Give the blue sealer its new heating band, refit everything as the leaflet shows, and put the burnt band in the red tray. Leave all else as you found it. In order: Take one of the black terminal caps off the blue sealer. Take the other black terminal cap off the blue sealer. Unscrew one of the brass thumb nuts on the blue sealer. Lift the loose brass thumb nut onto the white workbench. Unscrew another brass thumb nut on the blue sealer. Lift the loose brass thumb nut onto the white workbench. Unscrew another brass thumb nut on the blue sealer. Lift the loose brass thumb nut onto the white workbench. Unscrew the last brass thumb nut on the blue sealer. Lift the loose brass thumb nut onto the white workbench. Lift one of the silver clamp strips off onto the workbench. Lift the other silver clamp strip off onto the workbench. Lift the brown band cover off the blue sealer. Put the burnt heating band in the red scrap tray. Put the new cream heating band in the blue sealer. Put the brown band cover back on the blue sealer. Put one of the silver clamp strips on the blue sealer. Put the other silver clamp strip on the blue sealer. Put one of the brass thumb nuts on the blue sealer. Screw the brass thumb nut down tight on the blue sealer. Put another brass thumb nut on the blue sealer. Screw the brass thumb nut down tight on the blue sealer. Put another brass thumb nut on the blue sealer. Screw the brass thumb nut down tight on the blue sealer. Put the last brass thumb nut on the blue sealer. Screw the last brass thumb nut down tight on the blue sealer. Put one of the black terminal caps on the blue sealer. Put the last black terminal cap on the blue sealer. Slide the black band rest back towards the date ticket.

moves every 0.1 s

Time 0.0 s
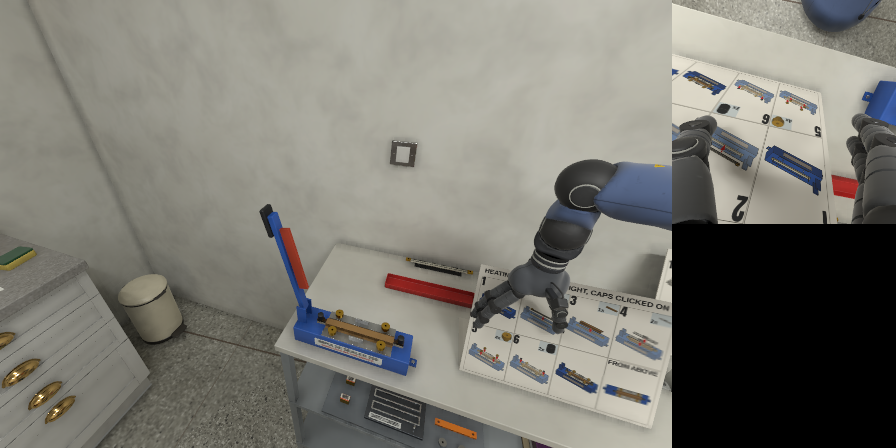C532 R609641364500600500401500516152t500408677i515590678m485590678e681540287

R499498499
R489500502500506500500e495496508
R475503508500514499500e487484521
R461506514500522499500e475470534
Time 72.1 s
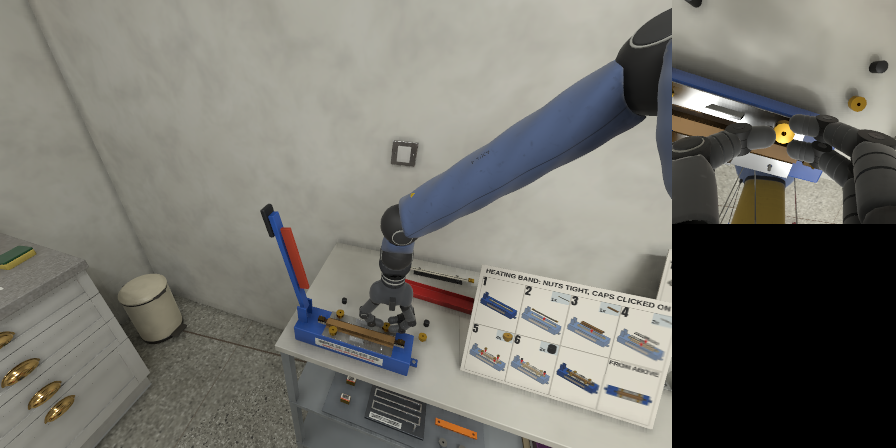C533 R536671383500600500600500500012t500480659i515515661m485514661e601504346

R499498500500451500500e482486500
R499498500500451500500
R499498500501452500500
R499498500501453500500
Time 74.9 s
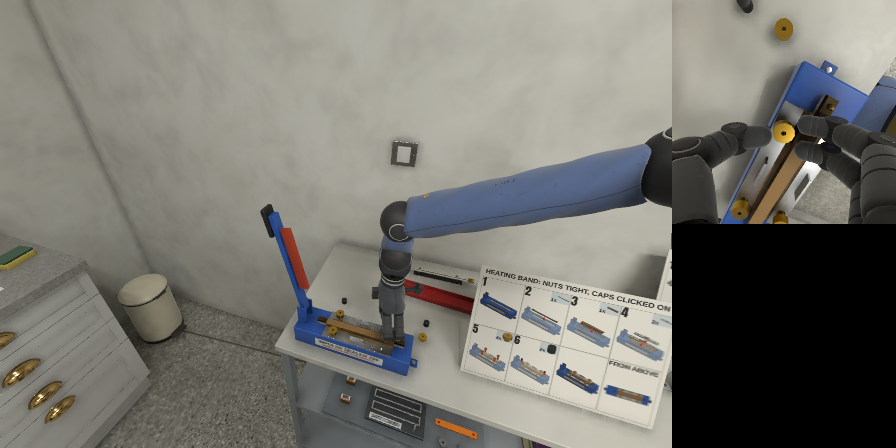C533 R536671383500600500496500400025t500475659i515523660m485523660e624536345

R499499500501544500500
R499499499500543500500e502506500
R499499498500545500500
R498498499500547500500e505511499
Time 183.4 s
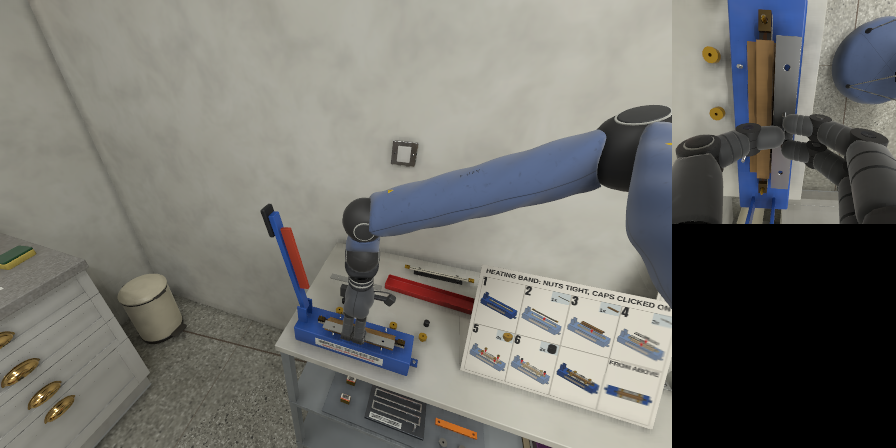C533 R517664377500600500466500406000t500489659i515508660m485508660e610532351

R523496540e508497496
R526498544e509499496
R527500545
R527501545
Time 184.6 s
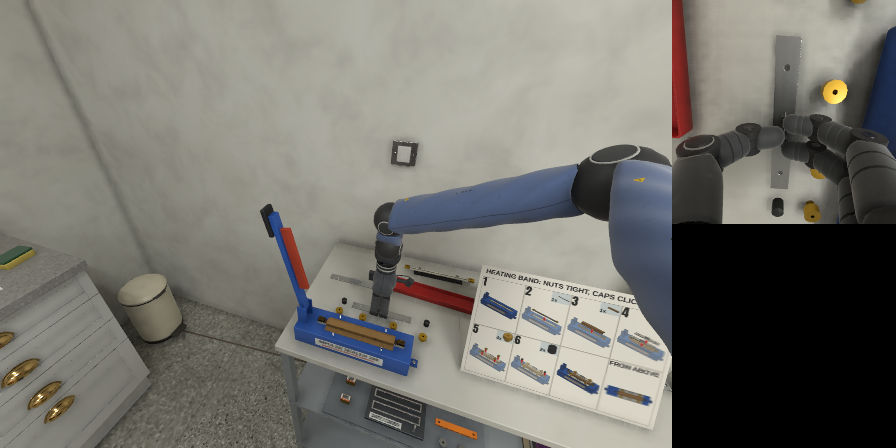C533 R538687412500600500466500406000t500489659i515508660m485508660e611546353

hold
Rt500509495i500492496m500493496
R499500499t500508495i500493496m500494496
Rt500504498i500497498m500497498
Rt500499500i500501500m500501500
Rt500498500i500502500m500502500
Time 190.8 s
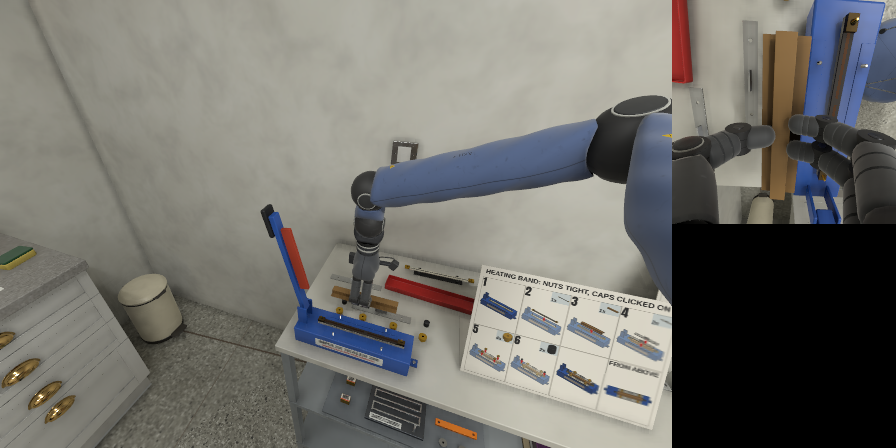C533 R522659404500600499466499406012t500479659i515514660m485514660e607529352

R512502552t500506496m500496498e482508508
R511506551
R509519544
R507534533
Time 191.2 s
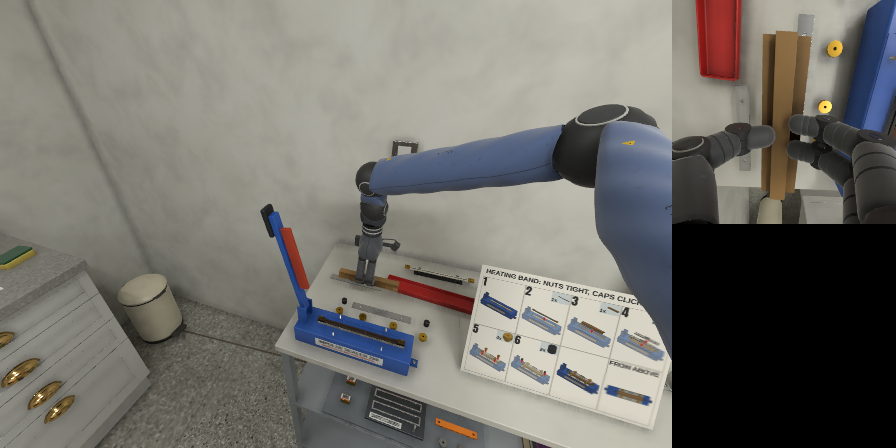C533 R528664426500600499466499406012t500479659i515514660m485514660e598534356

R504545519
R501550506
R499543499e492529505
R499530498
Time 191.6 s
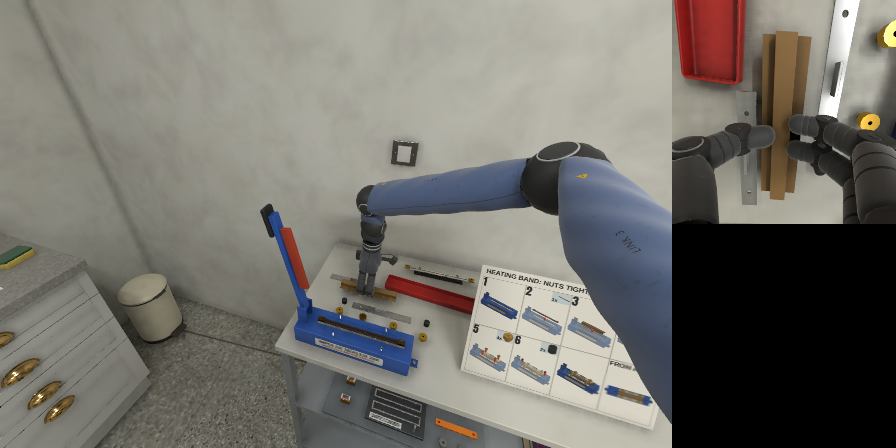C533 R529684431500600499466499406012t500479659i515514660m485514660e593547359

R499515498
hold
hold
R499499499t500505497m500496498
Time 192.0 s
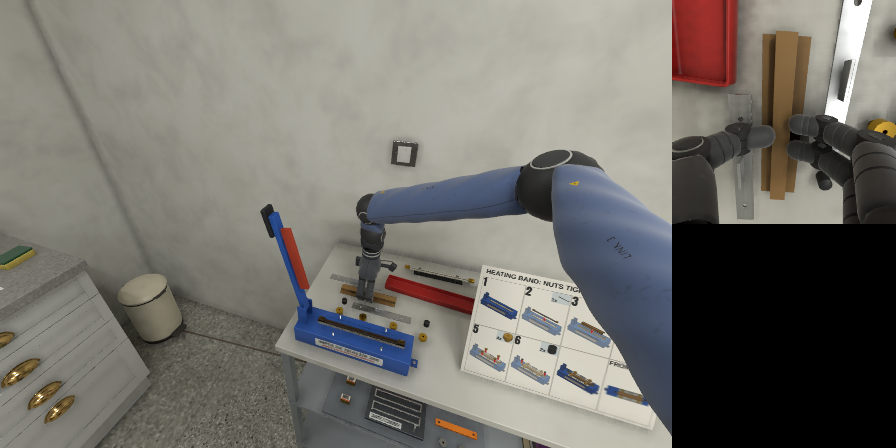C533 R529688431500600500466500406012t500479659i515514660m485514660e593550359

Rt500502499i500498499m500498499
Rt500499500i500501500m500501500
Rt500498500i500502500m500502500
Rt500496500i500504500m500504500
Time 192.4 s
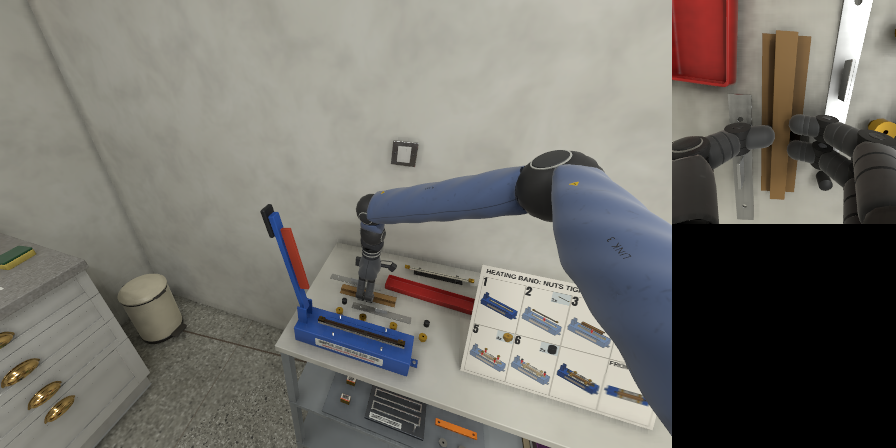C533 R529688431500600500466500406015t500478659i515515660m485515660e593550359

Rt500493500i500510500m500510500
Rt500496500
hold
hold
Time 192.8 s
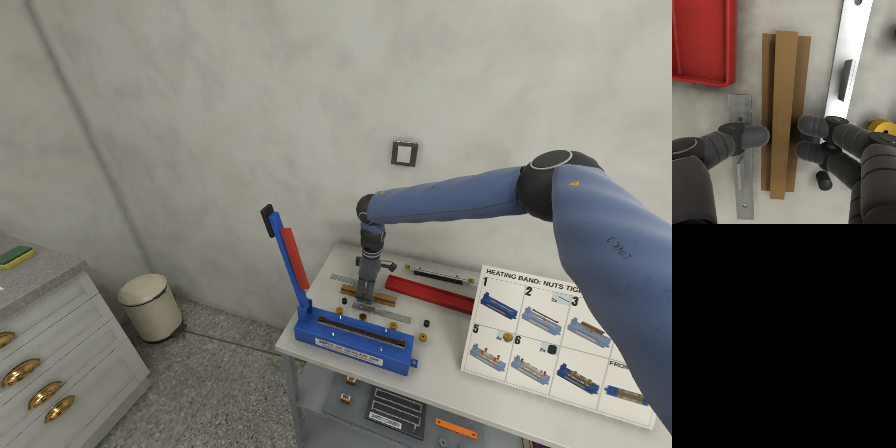C533 R529688431500600500466500406029t500473659i515524660m485524660e593550359

Rt500501500
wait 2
R499498499
R499489499
R499477499
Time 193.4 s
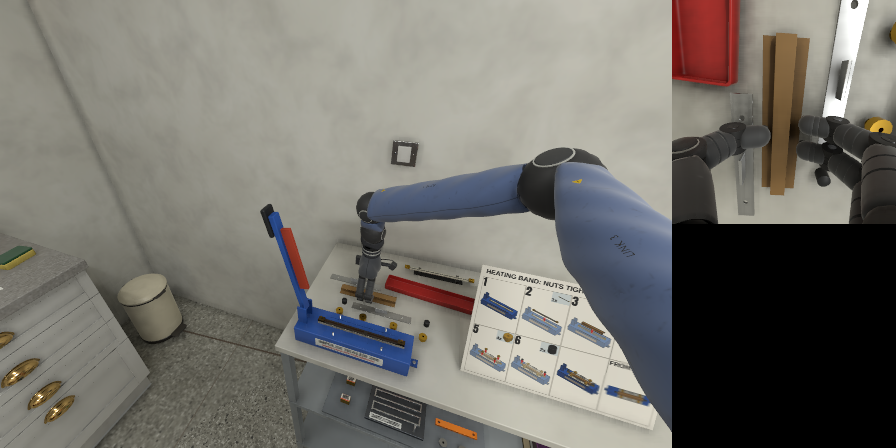C533 R529685431500600500466500406028t500474659i515524660m485524660e594549359

R499462499
R498449497
R496448485e508466493
R492454469e513469491
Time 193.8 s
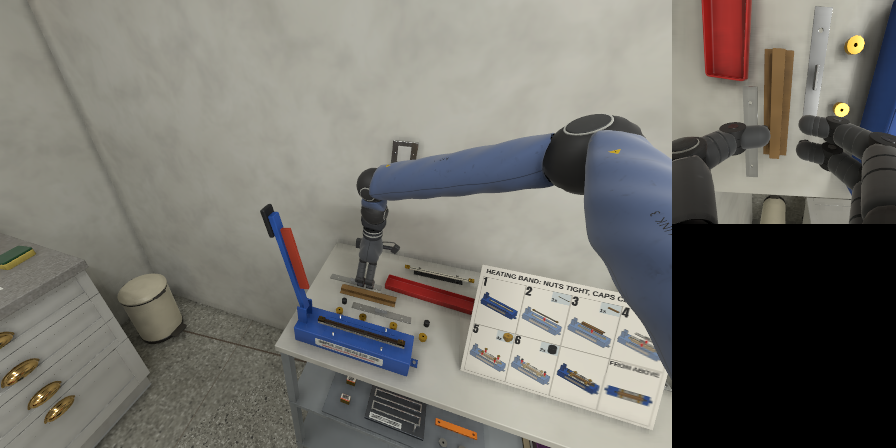C533 R528665426500600501466501406028t500474659i515524660m485524660e598536356

R489469455e517481491
R487485447e518491492
R486495442e515497494
R486499441e513499495
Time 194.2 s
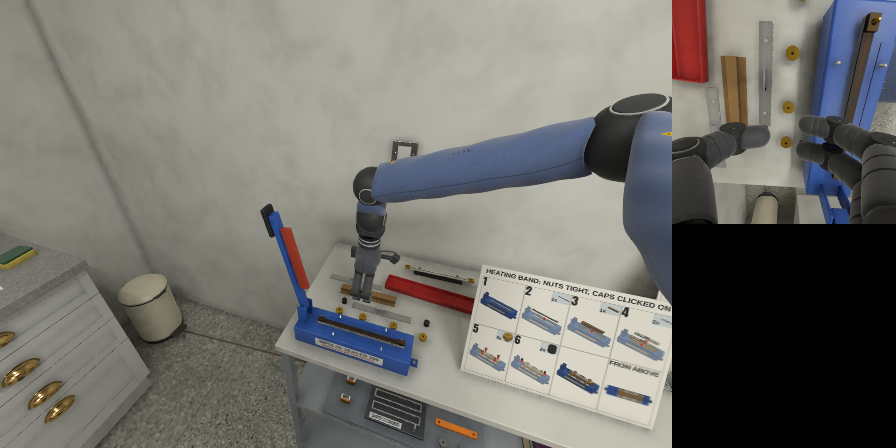C533 R523658403500600501466501406028t500474659i515524660m485524660e606528352

R485504441e510503497
R485509441e507508499
R489521456e504516502
R494533477
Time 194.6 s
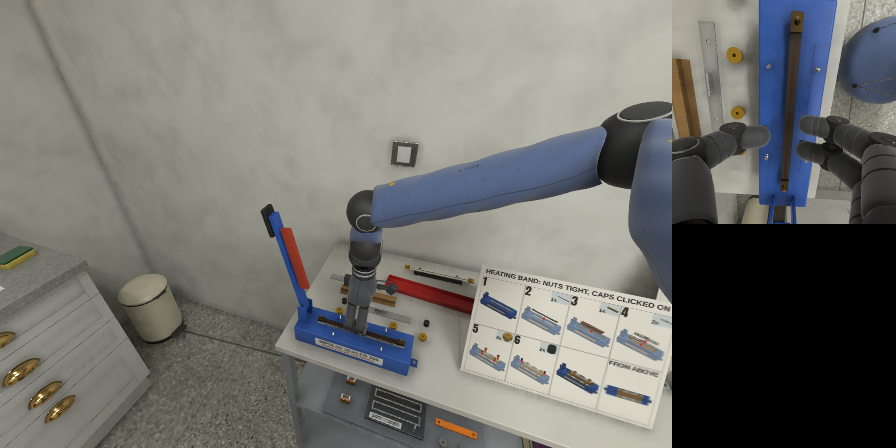C533 R518665383500600501466501406028t500474659i515524660m485524660e610531352

R497532491
R498522497
R499509499
hold
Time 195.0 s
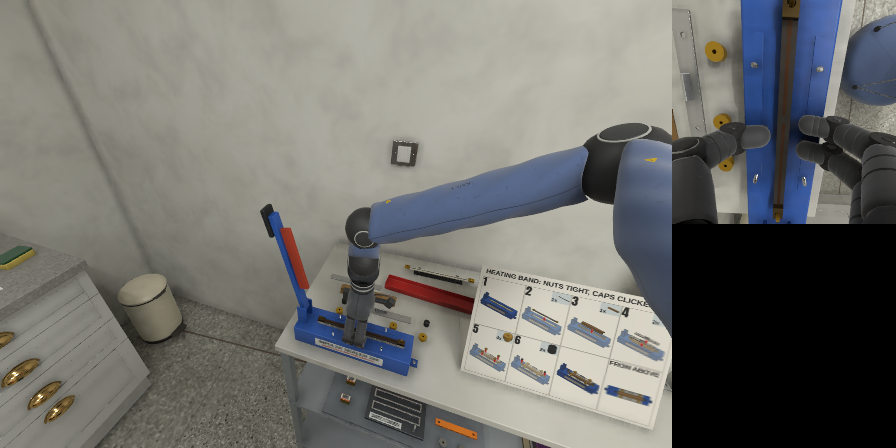C533 R517674381500600500466500406028t500474659i515524660m485524660e609538353

hold
hold
Rt500502500i500498500m500498500
Rt500505500i500495500m500495500
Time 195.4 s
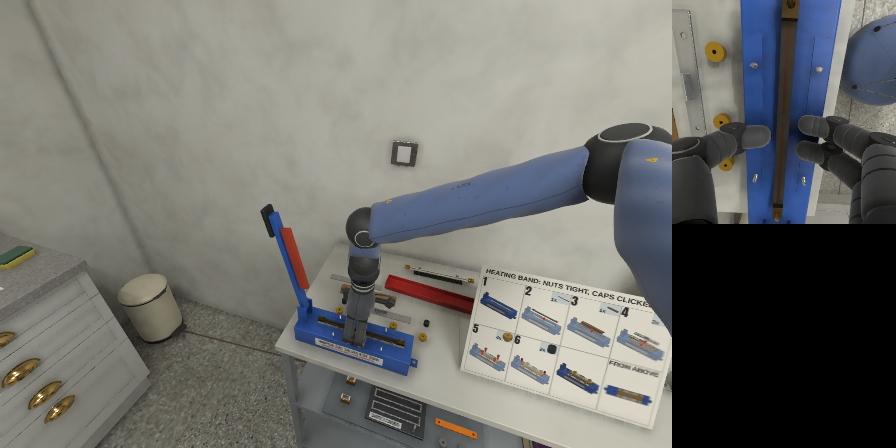C533 R517674381500600500466500406026t500475659i515524660m485524660e609538353

Rt500505500i500495500m500495500
R499499499t500504500i500495500m500495500
Rt500503500i500495500m500495500
Rt500503500i500495500m500495500
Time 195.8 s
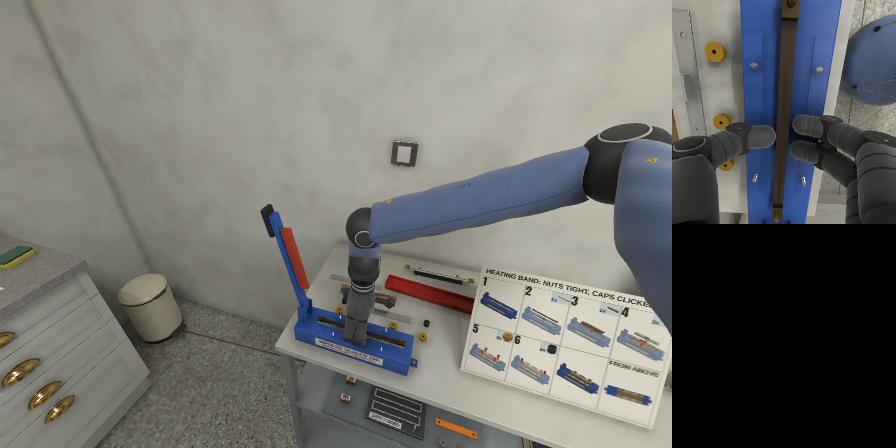C533 R517674381500600500466500406015t500480659i515517660m485518660e609538353

Rt500503500i500495500m500495500
Rt500504500i500495500m500495500
Rt500504500i500495500m500495500
Rt500504500i500495500m500495500
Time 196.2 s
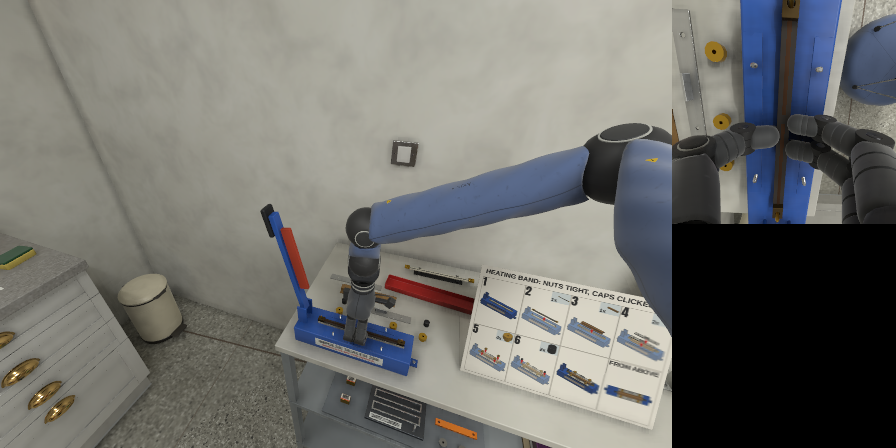C533 R517674381500600500466500406007t500483659i515513661m485513661e609538353

Rt500500499i500499499m500499499
Rt500502498i500498498m500498498
Rt500504496i500497497m500497497
Rt500505497i500496498m500496498
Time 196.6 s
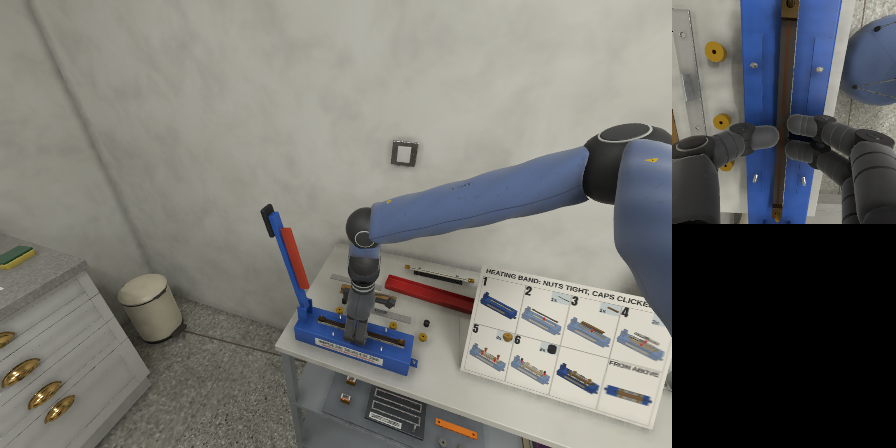C533 R517674381500600500466500406007t500483659i515512660m485512660e609538353

hold
Rt500506497
hold
R499498499
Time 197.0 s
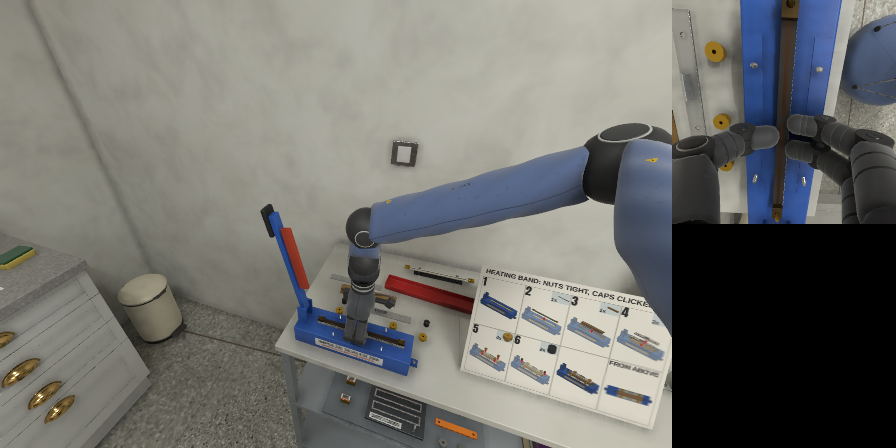C533 R517674381500600500466500406007t500483659i515512660m485512660e609538353

R499497499
hold
hold
R498496499
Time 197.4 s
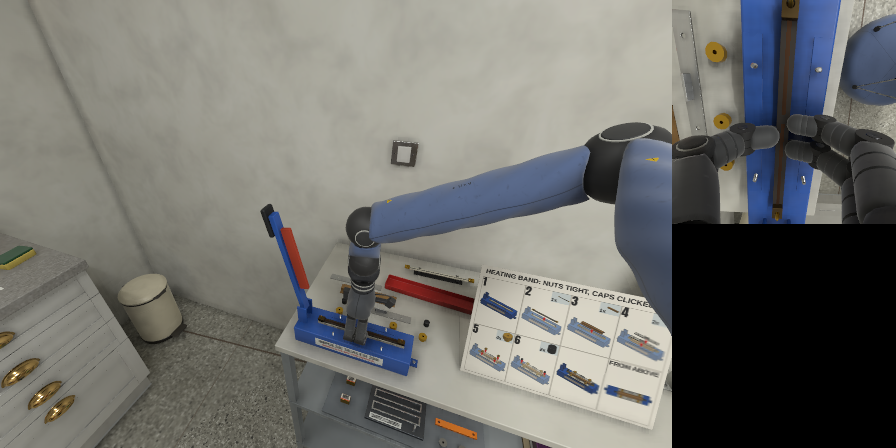C533 R517673381500600500466500406007t500483659i515512660m485512660e609538353

R498494499
R499491499
R500488500
R502486502
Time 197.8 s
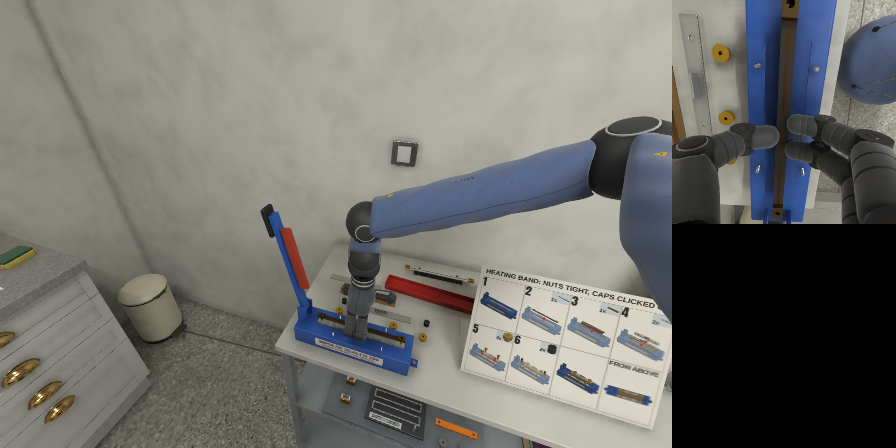C533 R518669381500600500466500406007t500483659i515512660m485512660e610536352

R507486504
R519491513e511494494
R533498524499501500500e519497491
R542503532e523502490
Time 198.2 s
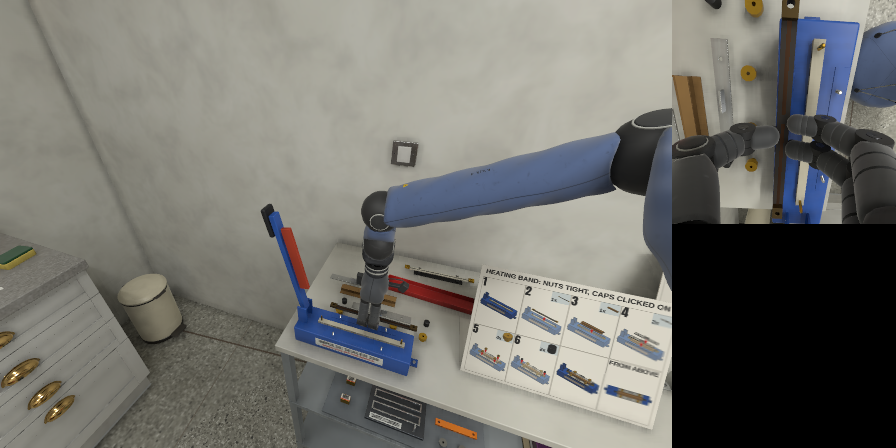C533 R529667390500600499465499406007t500483659i515512660m485512660e615533349

R544504533500501500500e523504490
R545504534501502500500e520505491
R544503533e517505492
R545502533501501499500e514504493
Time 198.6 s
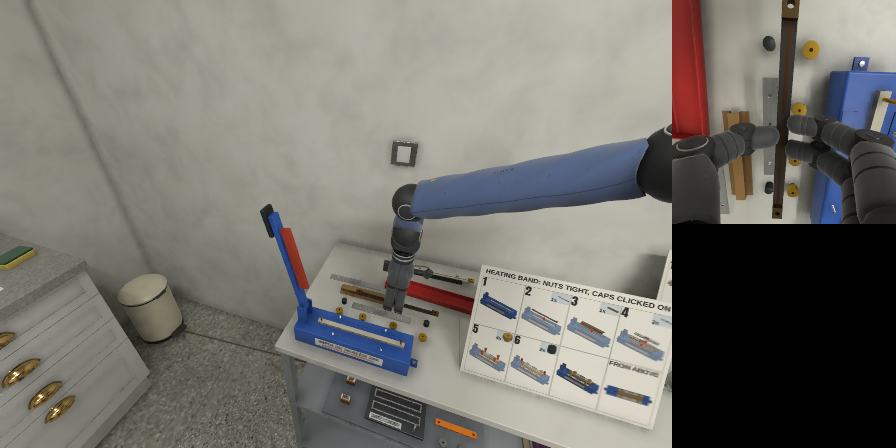C533 R549669405499600499463499407007t500483659i515512660m485512660e624534345

R545503533501502499500e511506495
R545503533e509506496
R545504534501502499500e506507498
R544505533e503509500
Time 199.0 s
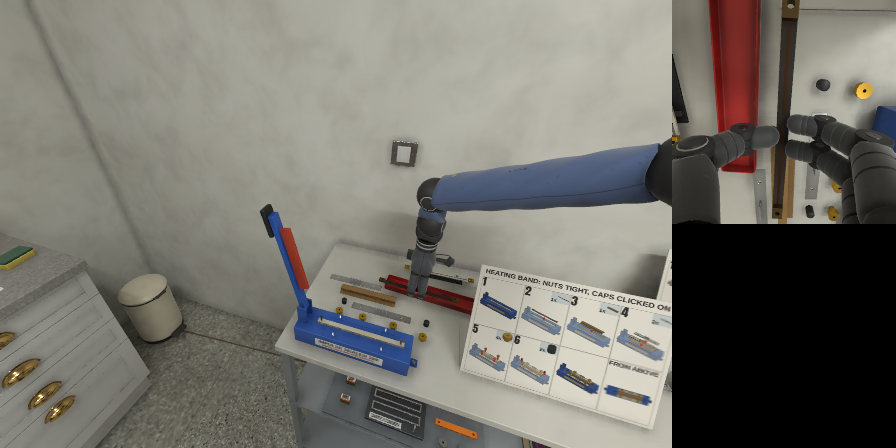C533 R569672420500600499461499408007t500483659i515512660m485512660e628536343

R543509533501501499500e500512502
R535515526501502500500e498518504
R523521517e496519505
R511516508e495515505
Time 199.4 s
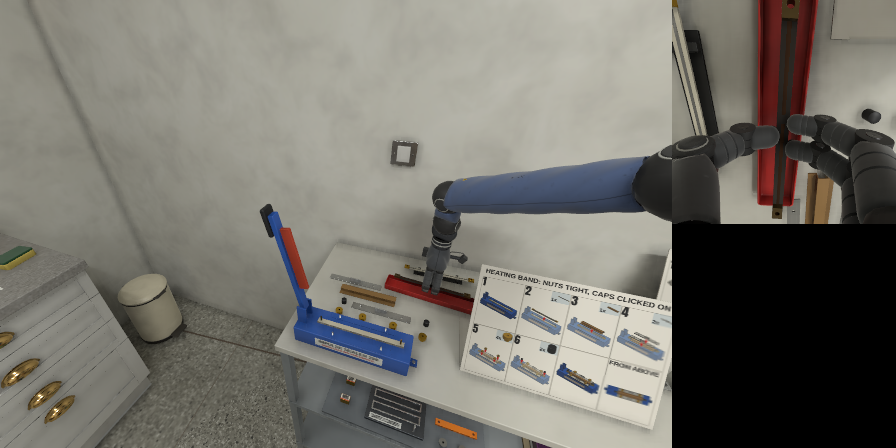C533 R583680430499600499459499409007t500483659i515512660m485512660e627541344

R502505502
R498499499501500499500
hold
hold
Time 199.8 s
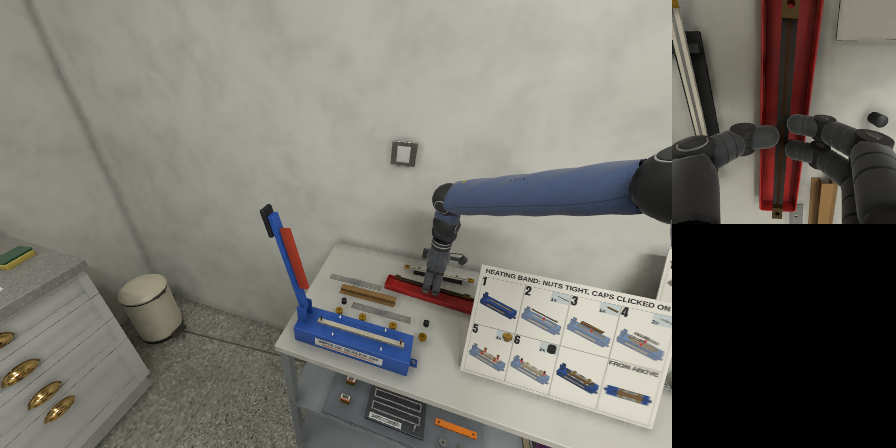C533 R584680431500600500459500409007t500483659i515512660m485512660e627542344

R498504499
R496510499
R496512499
R497510499
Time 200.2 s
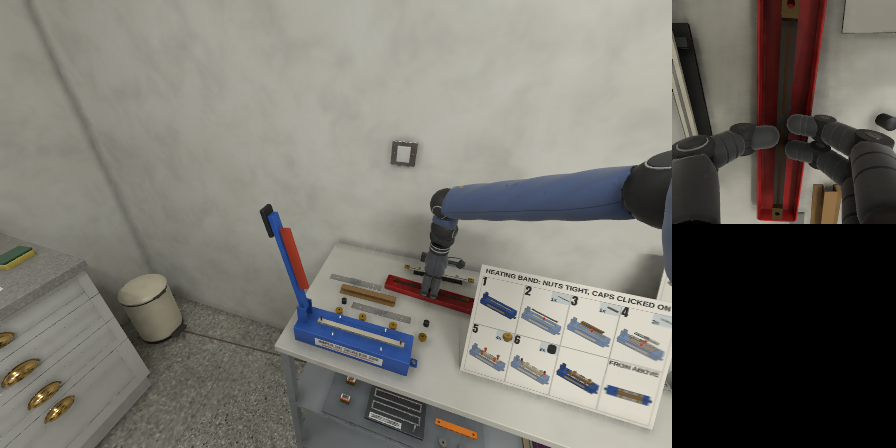C533 R583685431500600500459500409007t500483659i515512660m485512660e626545345

R498506499
hold
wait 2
Rt500503498i500497498m500497498
Rt500501500i500499500m500499500
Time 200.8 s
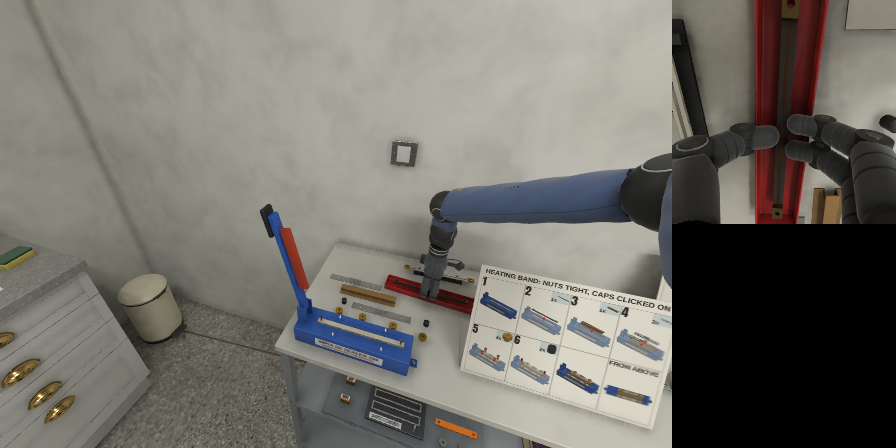C533 R583686431500600500459500409007t500483659i515512660m485512660e626547345

R499498499t500499500i500501500m500501500
Rt500497500i500503500m500503500
Rt500496500i500504500m500504500
Rt500495500i500508500m500508500
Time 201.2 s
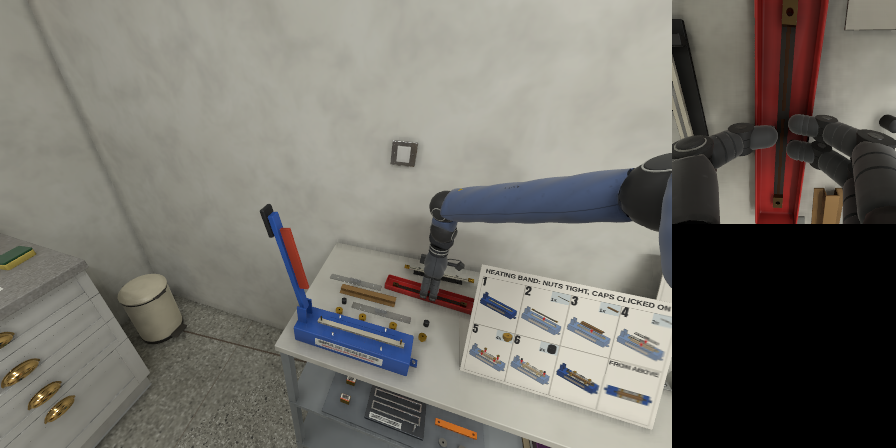C533 R583686431500600500459500409011t500481659i515514660m485514660e626546345

Rt500496500m500506500
Rt500497500m500505500
Rt500498500i500503500m500503500
Rt500498500
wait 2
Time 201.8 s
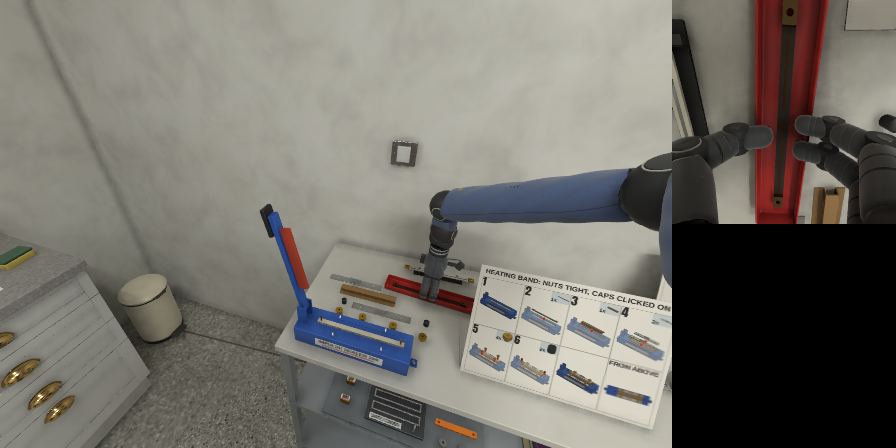C533 R583686431500600500459500409021t500477658i515520660m485520660e626546345

R500496499502499499500
R501488500504499498500m500502501
R507482506505499498500t500501500m500500501
R521485518505498498500i500499500
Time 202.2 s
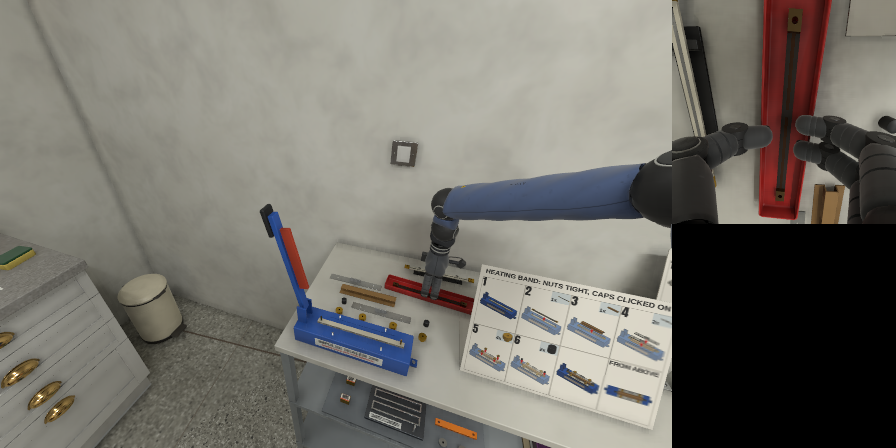C533 R584682432502600505460505408023t500476659i515521660m485522660e629543344

R534492529505497498500t500502500m500499500
R540498534503496499500e500519502
R539501532502496499500
R532505526501497499500
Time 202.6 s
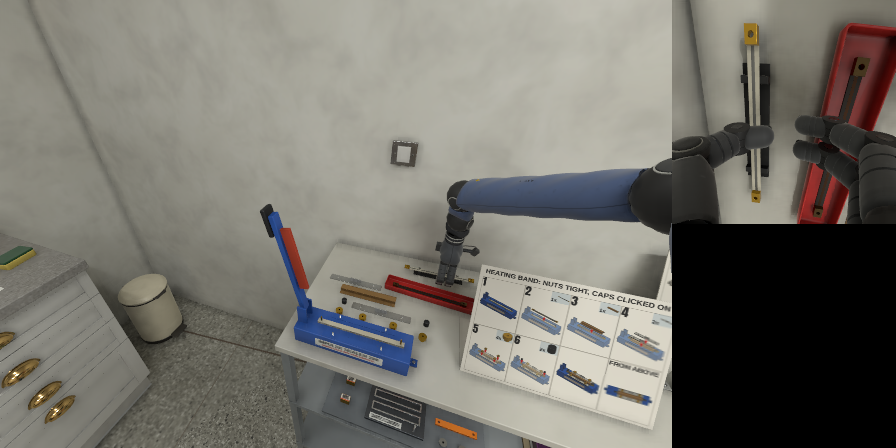C533 R601681446503600509466510407020t500478659i515520660m485521661e628548344

R521506518501498499500
R509502508
hold
hold
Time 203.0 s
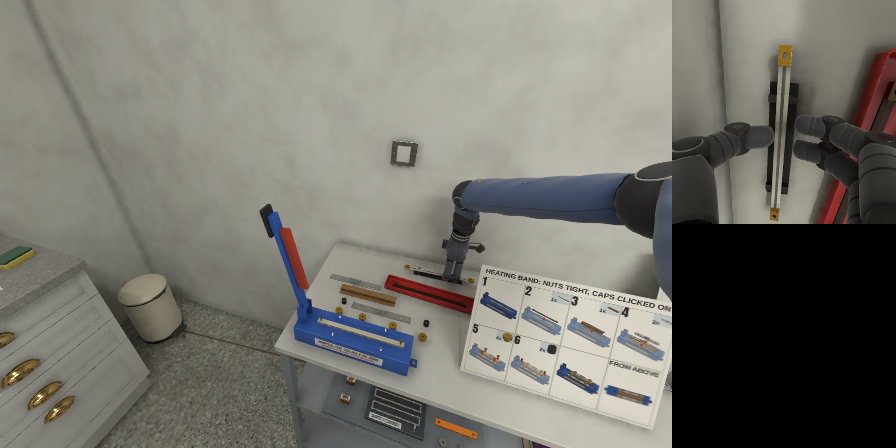C533 R607683451503599510467510406020t500478659i515520660m485521660e626550345

R499499499
R499501500
R498505502
R498508503
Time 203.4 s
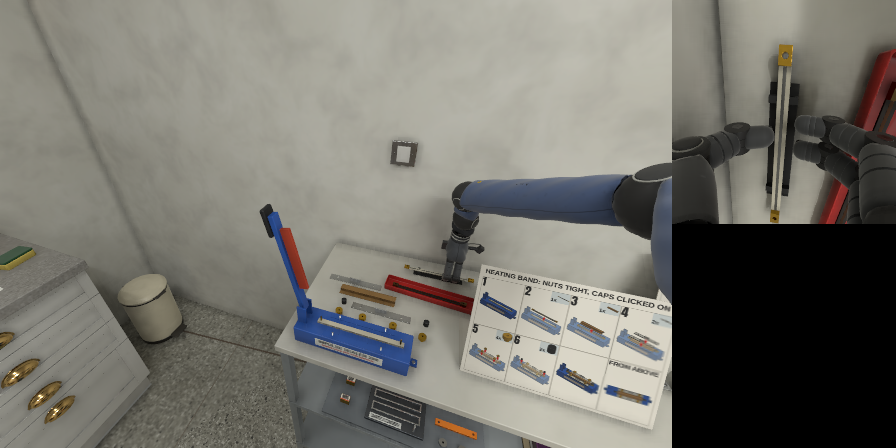C533 R607684452503599510467510406020t500478659i515520660m485521660e625551346

R498509502
R499506500
R500502499
hold
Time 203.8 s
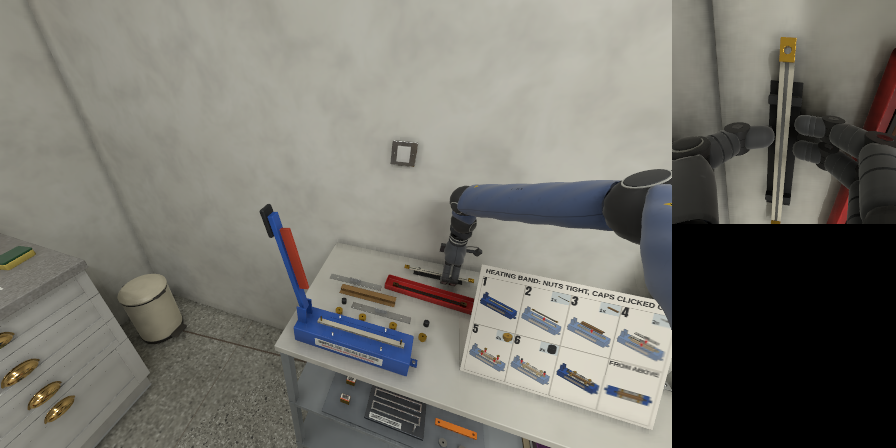C533 R607688452504599510467510406020t500478659i515520660m485521660e624554347

hold
hold
Rt500504500i500495500m500494499
hold
Rt500504500i500495500m500495500
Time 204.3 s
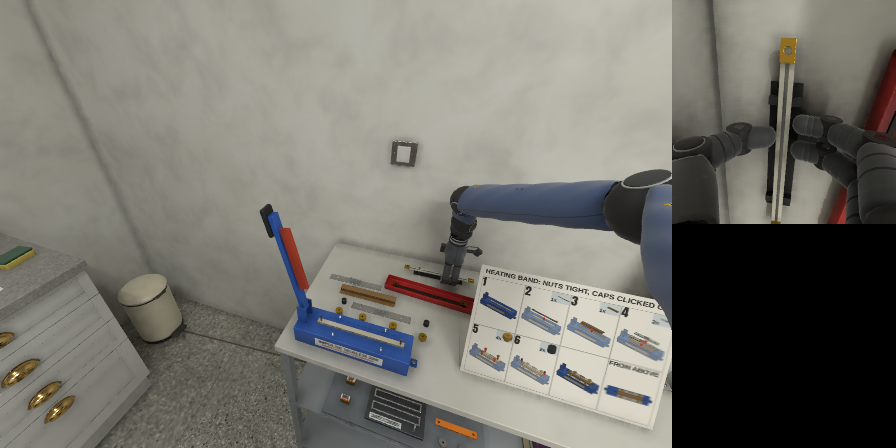C533 R607688453504599510467511406014t500481659i515517660m485517660e624554347

Rt500503500i500495500m500495500
Rt500503500i500495500m500495500
Rt500503500i500495500m500495500
Rt500499500i500499500m500499500
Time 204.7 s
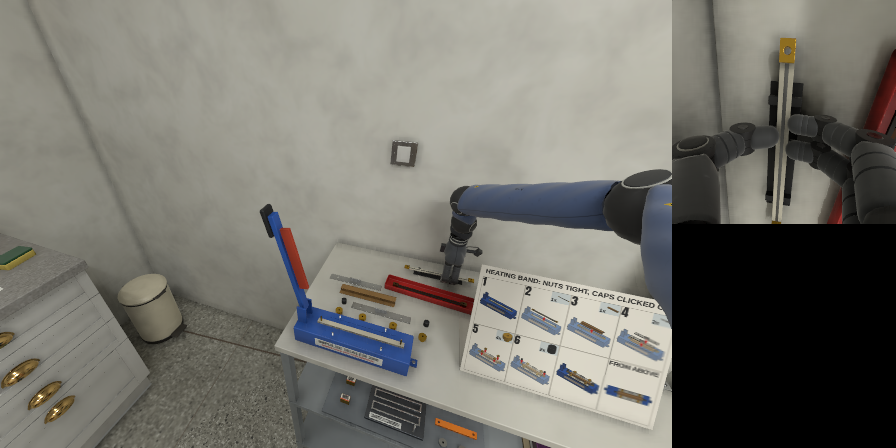C533 R607688453504599510467511406007t500483659i515513660m485513660e624554347

Rt500501498i500499499m500499499
Rt500503497i500498498m500498498
Rt500505497i500497498m500497498
hold
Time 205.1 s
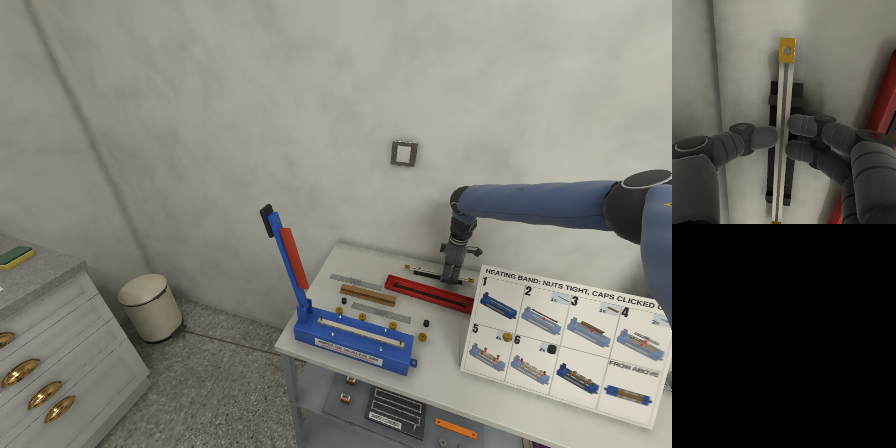C533 R607688453504599510467510406007t500483658i515512660m485512660e624554347

Ri500496498m500496498
R499497499
Rt500505497
R499497499
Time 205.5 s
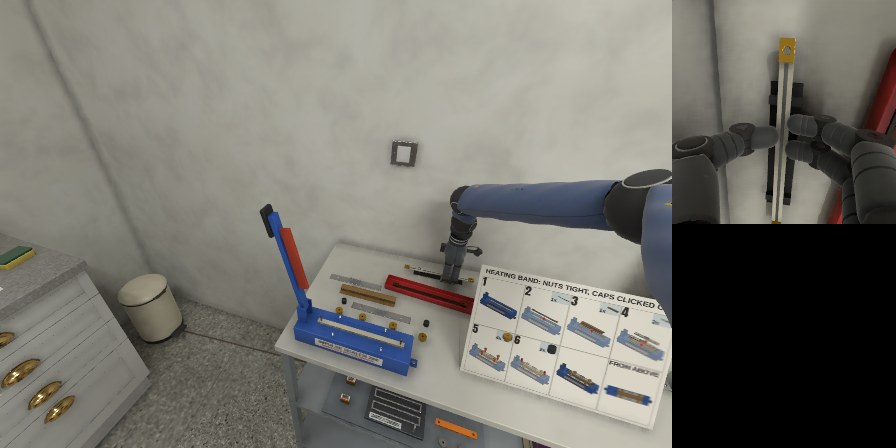C533 R607688453504599510467511406007t500483658i515512660m485512660e624554347

R499497499
R499496499
R498495499
R499491499
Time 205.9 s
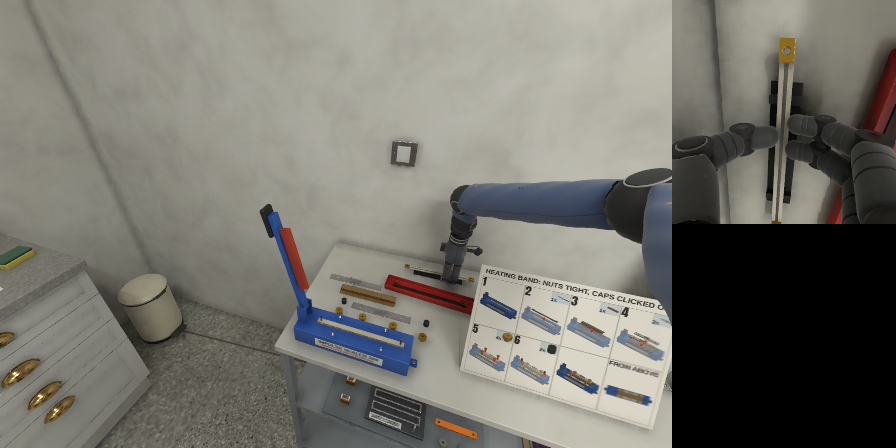C533 R607687452504599510467511406007t500483658i515512660m485512660e624553347

R499484499
R497476497
R489467489
R478465480
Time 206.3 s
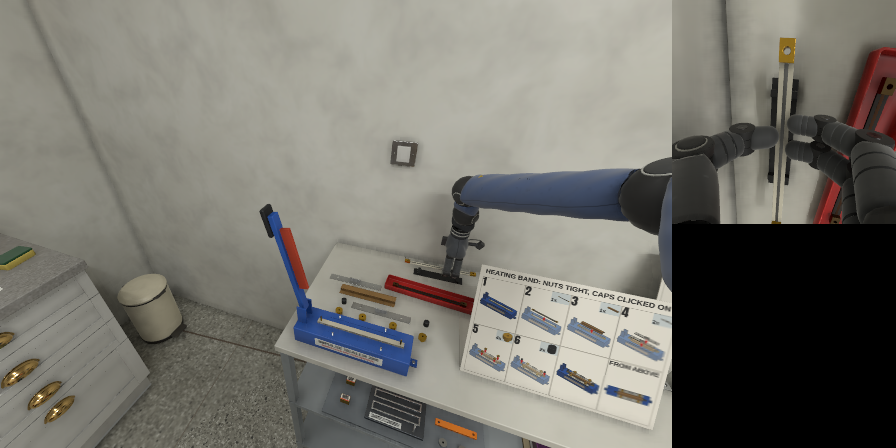C533 R605678450504599510467511406007t500483658i515512660m485512660e628547344

R466474469e509482493
R457487461e508486493
R453494459
R454496459
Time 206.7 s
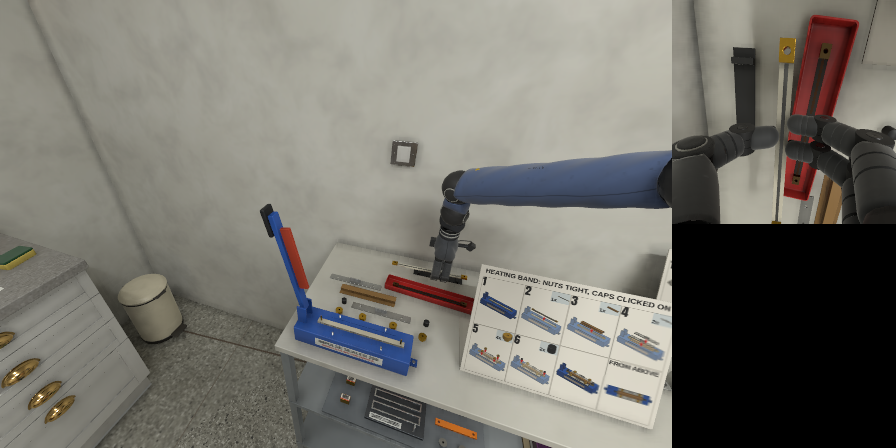C533 R588670436504599511467512406007t500483658i515512660m485512660e633538340

R454498457
R454498457
R453497458499501501500e495498503
R453497458
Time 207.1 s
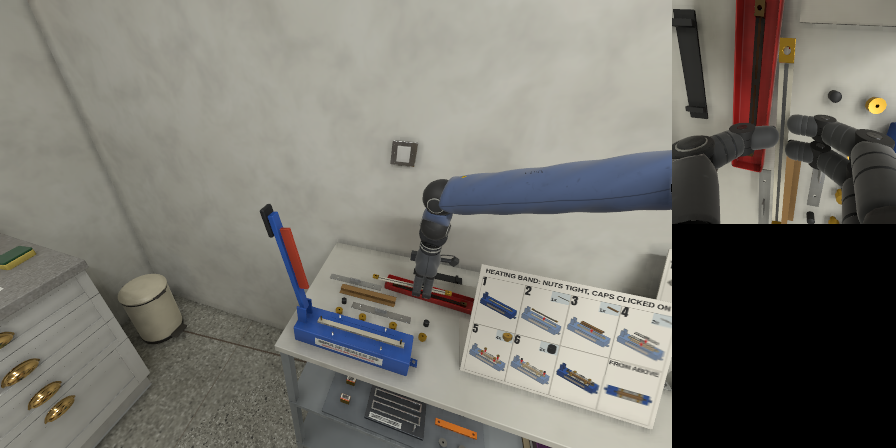C533 R568669417504599511467512406007t500483658i515512660m485512660e634536339

R453496458
R453497458
R453497458e483499510
R454497458
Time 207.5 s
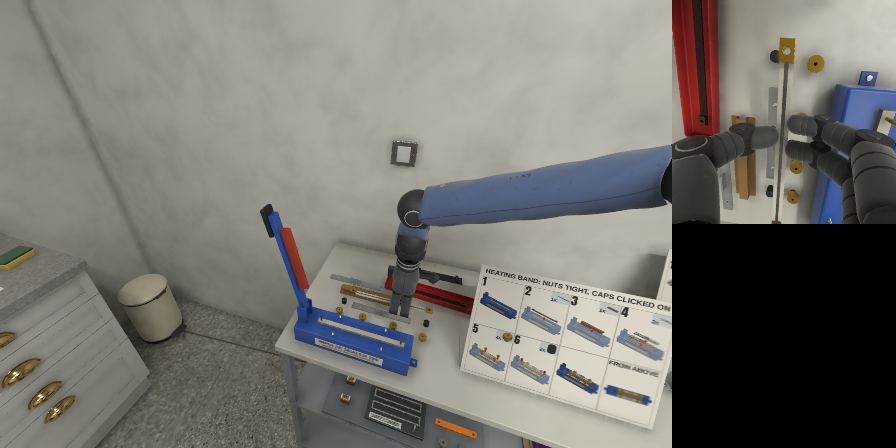C533 R547668399504599511466511407007t500483658i515512660m485512660e629535342

R453496458
R456497460
R461497465e477502512
R472498474e481499509
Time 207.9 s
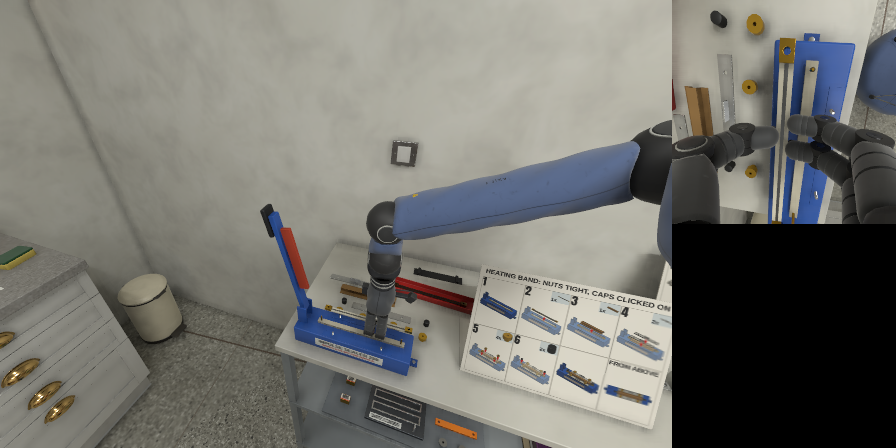C533 R529667381504599511466511406007t500483658i515512660m485512660e619535348

R485498486e492501504
hold
hold
hold
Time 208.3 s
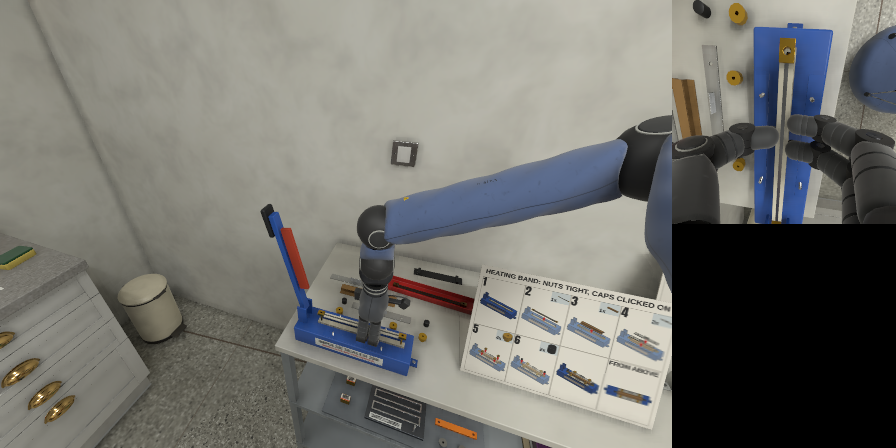C533 R526667378503599510466511406007t500483658i515512660m485512660e617535349

R499502500500501500500
R499506500
R499507499
R499506499
